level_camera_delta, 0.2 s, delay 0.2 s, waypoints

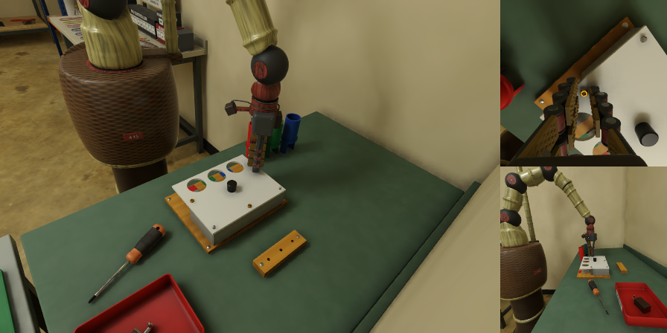R 60 495 601, -1 100 0, 1 0 -100, 15. Base. Camera 581, 6 64 76, 100 -9 0

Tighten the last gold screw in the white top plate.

R501499500500441500500 B501500500
